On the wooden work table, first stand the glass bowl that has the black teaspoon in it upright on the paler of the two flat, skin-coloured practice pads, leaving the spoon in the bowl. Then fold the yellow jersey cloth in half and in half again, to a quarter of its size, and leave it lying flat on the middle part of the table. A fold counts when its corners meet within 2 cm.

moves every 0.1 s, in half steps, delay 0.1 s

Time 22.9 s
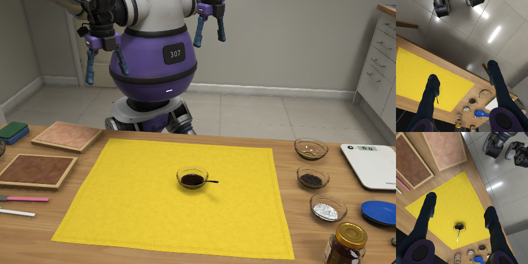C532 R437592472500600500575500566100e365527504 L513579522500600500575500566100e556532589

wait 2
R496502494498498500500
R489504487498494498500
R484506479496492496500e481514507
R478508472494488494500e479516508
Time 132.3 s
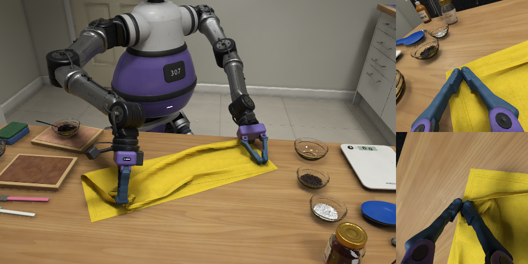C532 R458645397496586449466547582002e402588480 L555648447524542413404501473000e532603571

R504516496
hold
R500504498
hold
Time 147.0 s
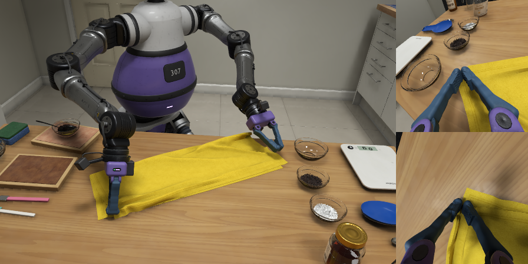C532 R452649393496586449466547582002e402591480 L569642456545547424414500449000e545595575

hold
hold
L500500500500500500529
hold
hold
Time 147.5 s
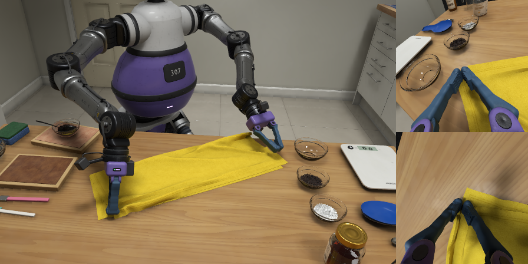C532 R452649393496586449466547582002e402591480 L569642456545547424414500449000e545595575

L500502498
hold
hold
L502504496500502498500
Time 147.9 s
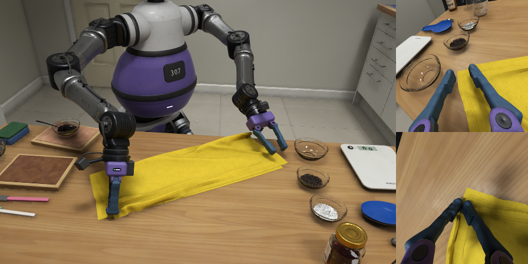C532 R452649393496586449466547582002e402591480 L569642456545547424414500449029e545595575

L507508491496506498500
L509512487494508498500
L509512485494510496500
L505510488496508498500
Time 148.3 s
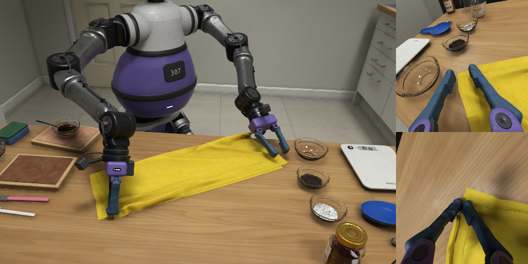C532 R452649393496586449466547582002e402591480 L570644453541543420411500454029e542599574

L504506494
hold
hold
L500504500
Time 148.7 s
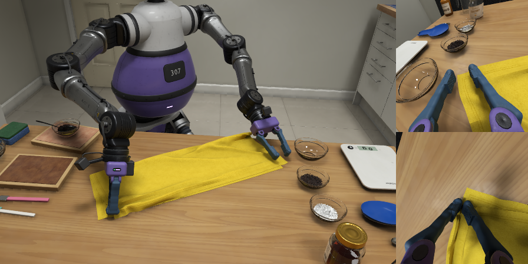C532 R452649393496586449466547582002e402591480 L571645453540543419410500455029e541600574

L500506498
L500510498
L500512498
L502514498
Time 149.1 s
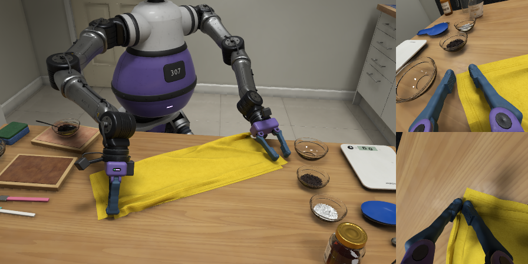C532 R452649393496586449466547582002e402591480 L571646452540543419410500456029e539601574

L500514498
L500512498
L500510498
L500510500500500500500
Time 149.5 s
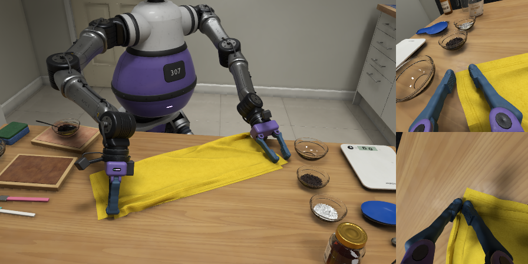C532 R452649393496586449466547582002e402591480 L571648452540542419410500455029e536603573

L500510500
hold
hold
L500510500502500498490
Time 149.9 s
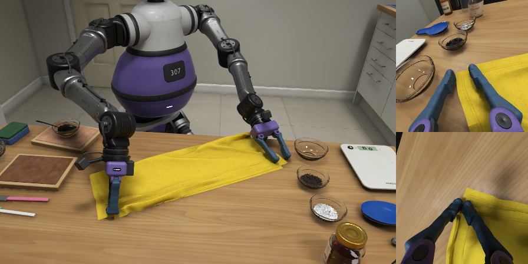C532 R452649393496586449466547582002e402591480 L571648452540542419410499456029e535603573

L500512500502500498490
L500512500502500500490
L502512502502498500490
L504512502502498500490
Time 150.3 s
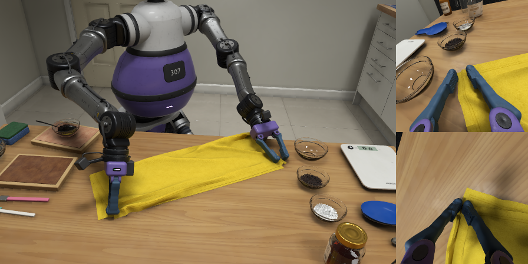C532 R452649393496586449466547582002e402591480 L571648452540542418410499456019e534604572

L504512502502500498491
L504512504502500498495
hold
L504512502502498500495
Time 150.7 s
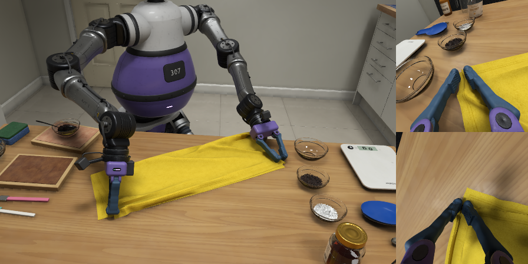C532 R452649393496586449466547582002e402591480 L571648452540541418410500456003e534603572

L504510502
hold
hold
hold
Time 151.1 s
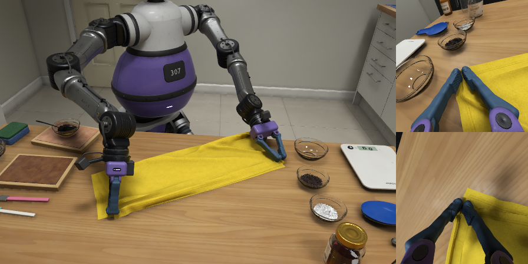C532 R452649393496586449466547582002e402591480 L571648452540541418410500456002e534603572

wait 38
L504512502
hold
R500506498
hold
hold
L500512502
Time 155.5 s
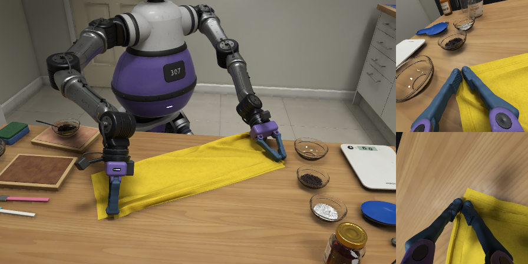C532 R452649393496586449466547582002e402591480 L571648452540541418410500456002e534604572

L496510502
R498502500 L490504499
R496498504 L484496499
R491486511 L482482503
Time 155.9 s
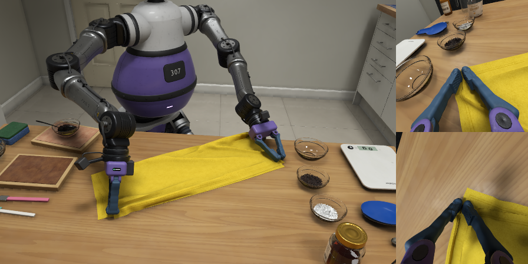C532 R452649393496586449466547582002e402591480 L569648452541542419411500455002e535603572

R484472519 L487466509e549456512
R482464525 L489458513
R482464527502500500500 L487458513
R480462528504500500500 L485454517504502502500
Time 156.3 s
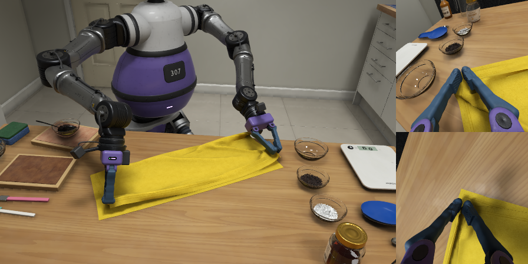C532 R449643397496586449466547582002e395589481 L566641454541542419411500455002e544595575

R477458532508500503500 L482450523
R477456536510500503500 L480448530506504502500
R479456538512500505500 L477448534508504503500
R477454540512500505500 L477448534508504503500
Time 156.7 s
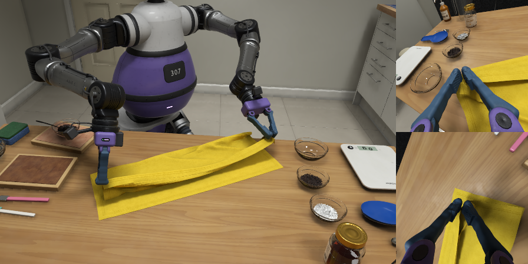C532 R444633405494589454465542584002e387585483 L562629459538545420410500457002e553585579

R475454540512500503500 L477448534508506505500
R475454540514500505500e477478508 L477446534508506505500e522446522
R477454538514500505500 L477448534508504503500e516444523
R479452538512500505500 L477448534508504503500
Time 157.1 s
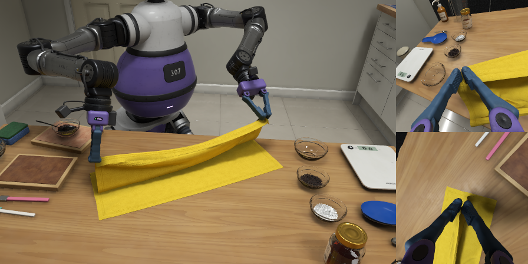C532 R438622415491593463463531588002e381580485 L556616468534551421408501461002e561570586

R477452538512500505500 L479446532508504505500
R479446536512500503500 L482442529508504503500
R479444532510500503500 L482440525508504503500
R482442527508500505500 L484438521508504503500
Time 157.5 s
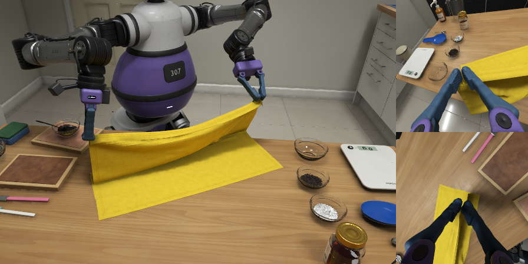C532 R434611422489595470462524589002e378578486 L552605474531556423407501463002e563563590

R484440521508500503500 L486436519506504502500
R486440519508500503500 L487436517506502502500
R489442517506500502500 L489438513506502502500e493464511
R491454513504500502500 L491450509504502502500e493470509
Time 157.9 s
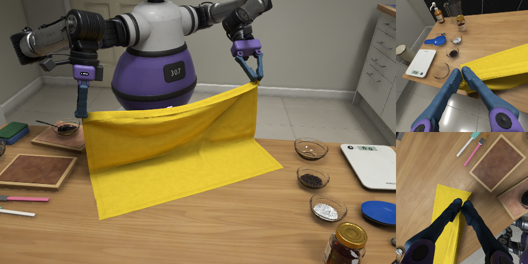C532 R430598427487596475462519591002e378575487 L549591478528560425406500466002e563555594

R493466509504500502500 L493464508
R498482506 L496482504502502500500
hold
hold
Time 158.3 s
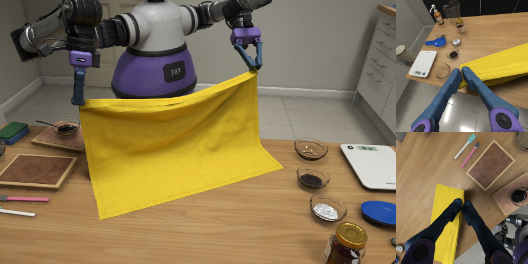C532 R429592429486596477462516591002e379572487 L547584480526562426406500467002e562550595

hold
hold
hold
hold
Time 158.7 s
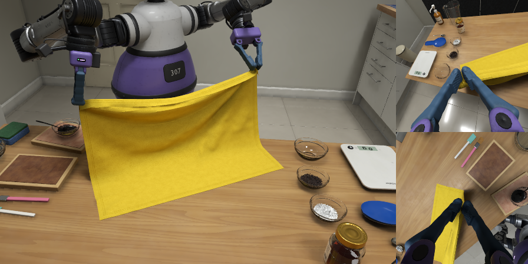C532 R429592429486596477462516591002e379572487 L547584480526562426406500467002e562550595

hold
hold
hold
hold
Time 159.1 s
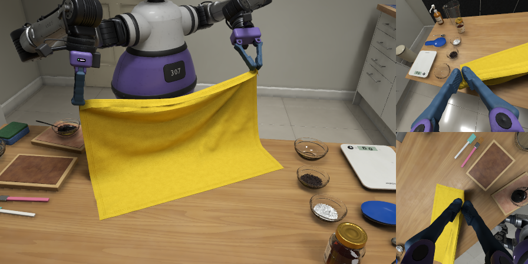C532 R429592429486596477462516591002e379572487 L547584480526562426406500467002e562550595

hold
hold
hold
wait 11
R493504508 L495506508
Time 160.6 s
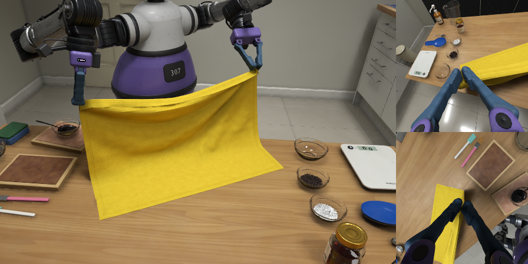C532 R429592429486596477462516591002e379572487 L547584480526562426406500467002e562550595

R487510515 L491514515
R480514523 L484520523
R476518528 L480528528
R478526528 L480534526
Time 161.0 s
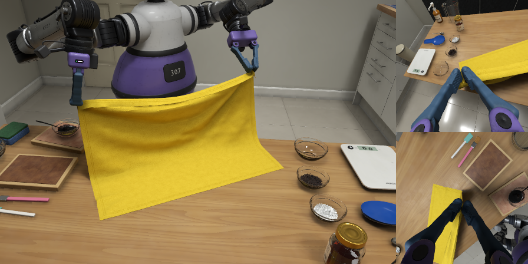C532 R426594433486596477461517591002e375574488 L545588483526561426406500467002e563550597

R480532524 L484540523
R487534517 L491546515
R493532509 L495548508
R498532504 L498550502e501516492
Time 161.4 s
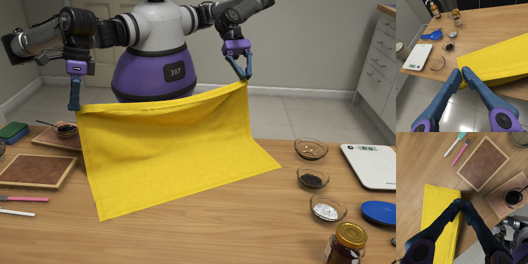C532 R422601438486596476461517591002e368577492 L542597488526561426406500467002e566552598

R500534500 L500550496
R503538490e498500502 L503548488498500500500
R508544479 L510548479498498500500
R512542471 L514544469498498500500
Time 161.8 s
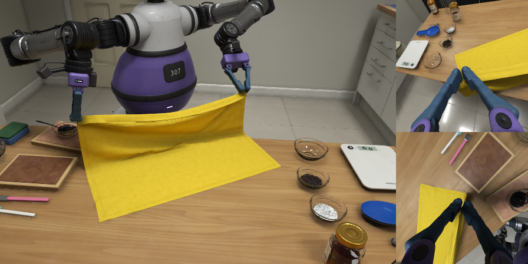C532 R422609436486596477462516591002e366578493 L542608486527561425406500467002e566557596

R515542465 L517540465496498498500
R517540461 L517538463
R517538461 L517538463496500500500
R515538463 L517538461496500500500
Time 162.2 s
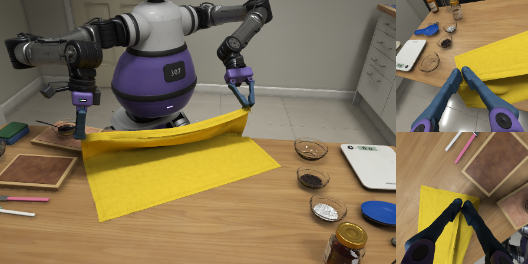C532 R426620427486596477462516591002e372580489 L546618477528559424406500465002e564567590

R515538465 L517538463496498498500
R512532471 L514530471496498498500e483522481
R510520479 L510520481
R505510490 L505508490
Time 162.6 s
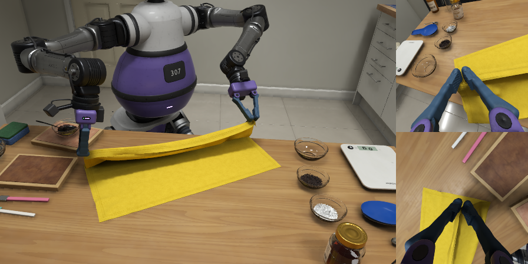C532 R429626421486596477462516591002e376581487 L549624471529557423407500464002e561572586

hold
hold
R500498500
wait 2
R500498500
L500498500
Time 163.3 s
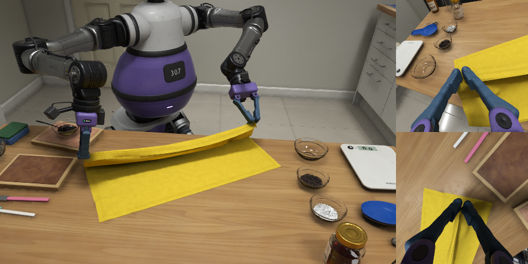C532 R429627421486596477462516591002e377581487 L550625470529557423406500465002e560573585

hold
hold
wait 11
R500494498 L502492498498500500500
R502486494 L504484496
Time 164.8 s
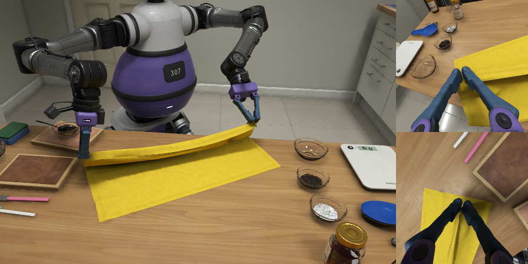C532 R429627421486596477462516591002e377581486 L550625470529557423406500465002e560572585

R505478490 L504474494498500498500
R505474488 L505466492
R503472486 L505464490498498500500
R503472486 L507464491496498500500
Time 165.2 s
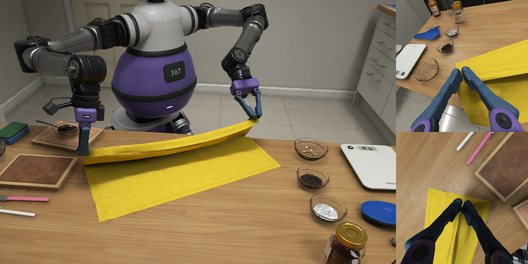C532 R430621418486596477462516591002e380580485 L551618469530555422407501464002e560570585

R505472486 L507464491
R503472486 L507464491498500500500
R503478490 L505472492498500498500
R503486492 L502482496
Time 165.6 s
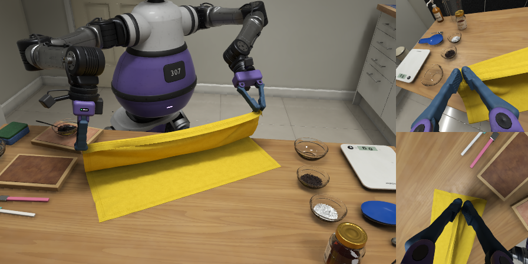C532 R431616416486596477462516591002e383578484 L552612467531554422407500464002e559568585

L502490498498500500500
R500498498
hold
hold
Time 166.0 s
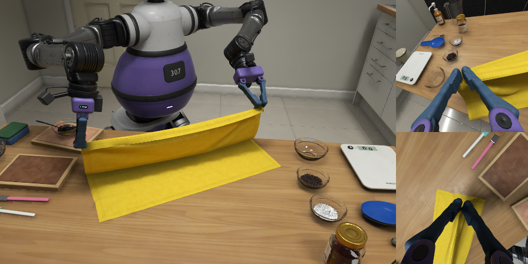C532 R431614415486596477462516591002e384577484 L552609466531553421407500464002e559567585

hold
hold
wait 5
R502506496 L500506498
R503516488 L498512494
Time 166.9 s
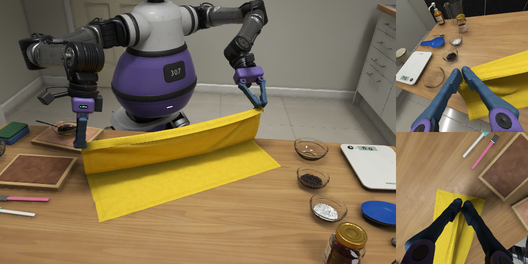C532 R431614414486596477462516591002e385577484 L553609466531553421407500464002e559567585

R505526482 L499520490e489504489
R508530477 L499526488e489510489
R510532477 L499530486
R512534477 L503532484498500500500
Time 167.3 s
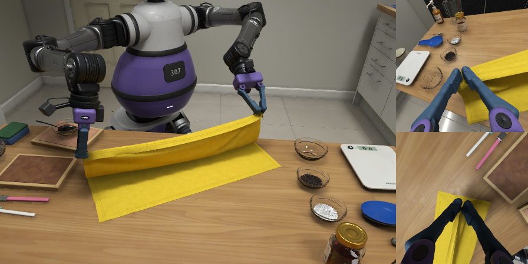C532 R433621410486596477462516591002e389579482 L552615463531553421407500464002e556570583

R510532477 L505532482
R510530477 L508532479496500498500
R510528479e525504494 L512532477494502498500
R509526483e522500496 L512532477
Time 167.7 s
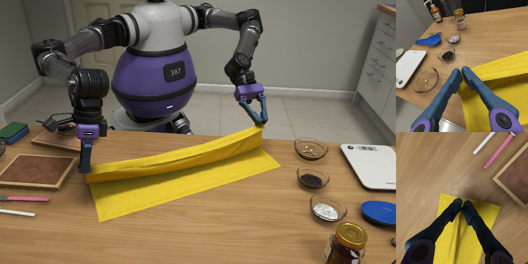C532 R435627405486596477462516591002e393581481 L554621459531551420407500464002e554575581

R507522483 L512530477496502498500
R507522483 L510530477494502498500
R507518487 L510522481
R505514492 L505518488496500500500
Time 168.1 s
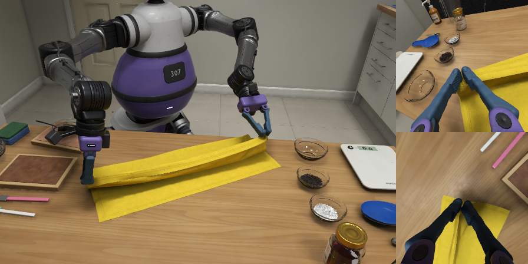C532 R437633401486596477462516591002e400582480 L557628454530548418406500465002e550584577

R502506496 L502510494
hold
hold
hold
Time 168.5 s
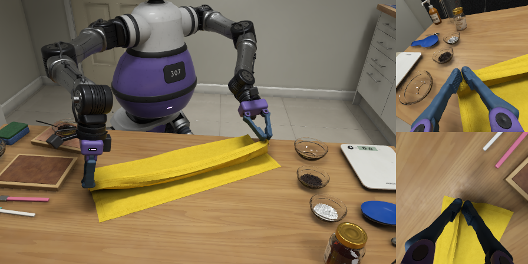C532 R437634401486596477461516591002e400582480 L557630453531547417406500465002e549585576

hold
hold
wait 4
L500498500
R495490508 L495488508502500500500
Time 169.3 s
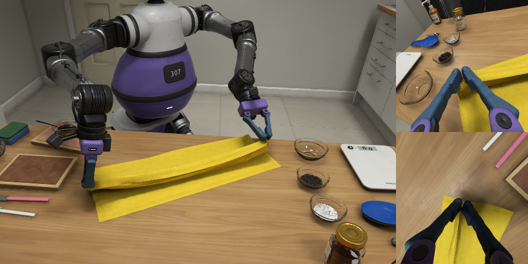C532 R437634401486596477462516591002e400582480 L557630453531547417406500465002e549585576

R491480517 L490476519504500500500e519470512
R488468527 L488462531504498500500e527454518
R485460533 L481454539506498502500e530448524
R481456537 L479450542506498502500e530448528
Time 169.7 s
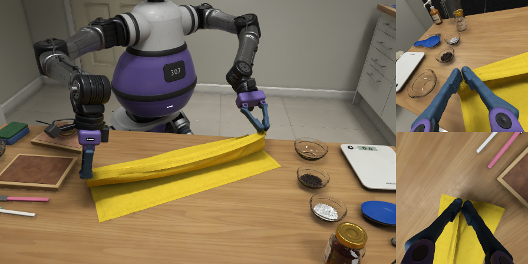C532 R435628405486596476461517591002e395580481 L554623458531549418407500465002e553579579

R481452539 L478448544506498502500e526450526
R479450542 L478450544506498502500e524452530
R478452544 L478452544e520454528
R478454544 L478454546
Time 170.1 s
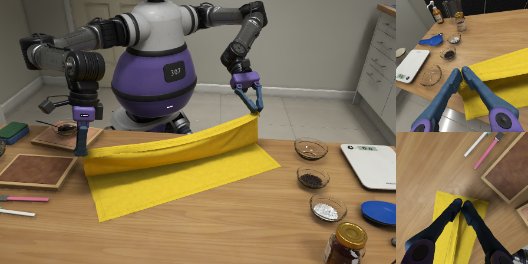C532 R431617414486596476462517591002e385577484 L550612468531552421407500463002e559568585

R479456542 L476454548502500500500
R481458541 L476456548
R481462539 L476460546
R486474531 L483470537
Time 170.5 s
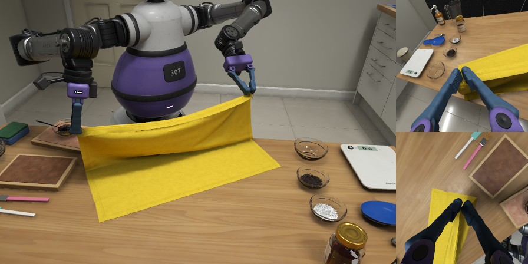C532 R426608424486596476461517591002e376576487 L544602479531553421407501463002e563559592

R491488517 L490486521
R502510496 L502514496
R510532477 L512534473e491518483
R514542469 L517546463e488526477
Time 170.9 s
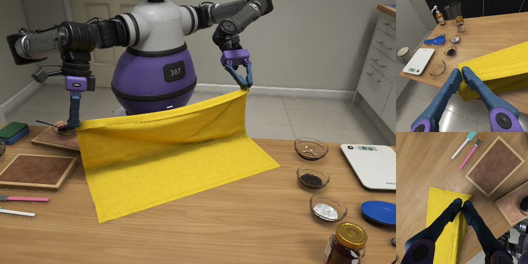C532 R425607426486596477462517591002e373576489 L543601481531553421407500463002e564557594

R517542467 L517546463e490532477
R516540469 L519546465e490536477
R514542469 L519546463e486536475
R514542469 L517546463
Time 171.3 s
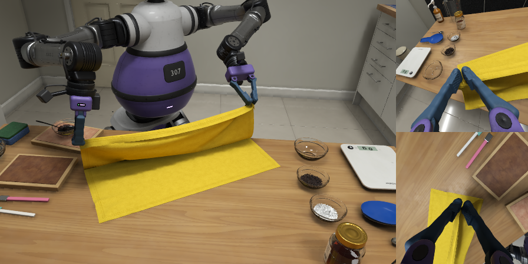C532 R429618418486596477462516591002e380578485 L548613472531553421407501463002e561566588

R516540469 L517546463
R514540469 L519546465
R514540471 L517544465
R512532477 L512536473
